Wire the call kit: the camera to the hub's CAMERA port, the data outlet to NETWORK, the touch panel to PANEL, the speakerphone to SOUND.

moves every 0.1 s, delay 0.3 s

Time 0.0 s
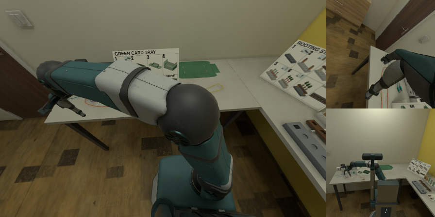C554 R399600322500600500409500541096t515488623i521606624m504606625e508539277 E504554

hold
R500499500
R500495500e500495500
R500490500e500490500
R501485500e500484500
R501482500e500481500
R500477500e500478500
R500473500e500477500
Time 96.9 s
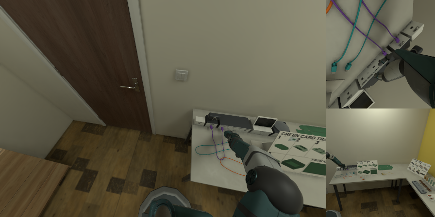C554 R630691332588541525455553572007t515539625i521581626m505541564e564585252 E600554

R522501487523519512500
R522501488523518512500
R522501488522517511500
R518502491519513509500
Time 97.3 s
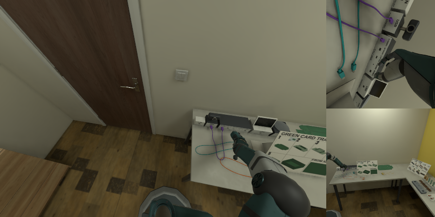C554 R639692327586550513473521594007t515539625i521581626m505541564e569588250 E600554

R512501493514509506500
R506501496508505503500
hold
hold
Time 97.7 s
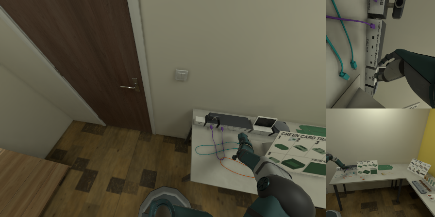C554 R647693322580559511494490599007t515539625i521581626m505541564e574591248 E600554

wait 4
R500499499
hold
hold
hold
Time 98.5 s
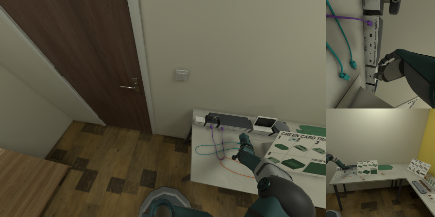C554 R648693322579560511497486599007t515539625i521581626m505541564e575593247 E600554

R500507500
R500515500
R500525500
R500531500
R499533500
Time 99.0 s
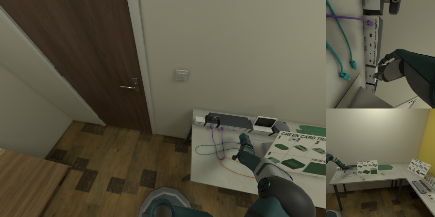C554 R648694322579560511497486599007t515539625i521581626m505541564e575593247 E600554

R499531500500500500500
R498526500
R498521500
R499514500
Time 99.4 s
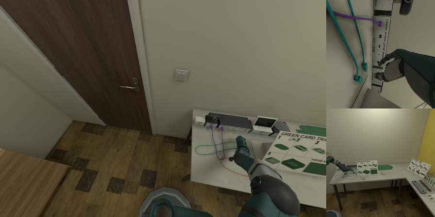C554 R648706321579560511497486599007t515539625i521581626m505541564e576603249 E600554

R499509500
R499504500
hold
R500500500
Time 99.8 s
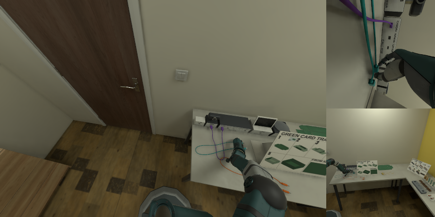C554 R648715321579560511497486599007t515539625i521581626m505541564e577611249 E600554

hold
Rt503513495i500492500
Rt503515494i501495501
Rt503514494i502490499
Rt502509495i501490499
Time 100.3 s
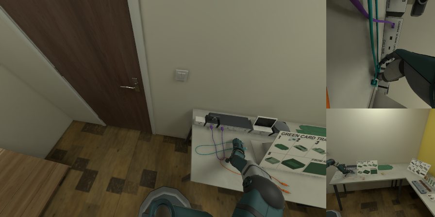C554 R648716322579560511496486599007t515539625i521581626m505541564e577612249 E600554

Rt502510494i501490498
Rt502512492i501490498
Rt503515490
Rt504516489
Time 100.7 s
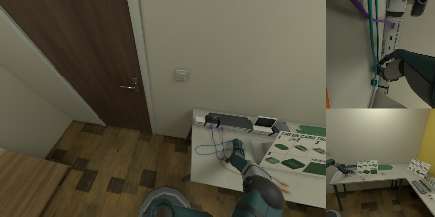C554 R648716322579560511496486599000t518552619i523575626m505541564e577612249 E600554

Rt505514491
Rt505511494
hold
hold
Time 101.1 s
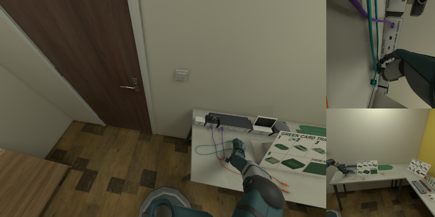C554 R648716322579560512497486599000t518557616i525576626m505541564e577612250 E600554

R499496500
R499491501498499500500
R497483503495497497500
R495479505490494494500
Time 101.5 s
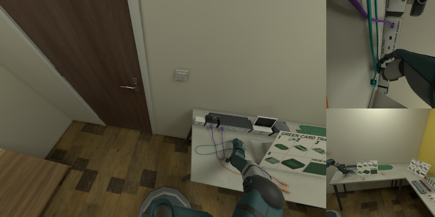C554 R648716322579560512497485599000t519557617i526577626m505541564e577612250 E600554

R491480507484489491500
R488483510479485488500
R486487510477483487500
R487489511477482486500
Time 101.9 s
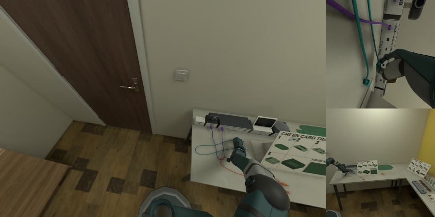C554 R646710323581558511492493599000t519558616i526577626m505541564e576606250 E600554

R487493511478481486500
R487497510478481487500
R487498510478480487500
R487497511479479487500
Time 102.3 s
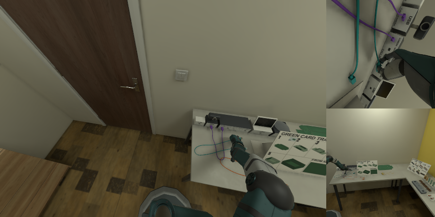C554 R641703328589544516469531590000t519558616i526577626m505541564e571598252 E600554

R488496511480479487500
R488497511480478488500
R488500512480478488500
R489503512481477488500
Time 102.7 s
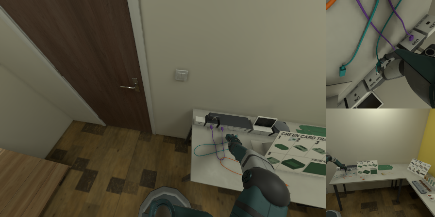C554 R636702332590534528457559568000t519558616i526577626m505541564e569597253 E600554

R489507511482477489500
R489509511483477490500
R491508510486481492500
R493507508490486494500
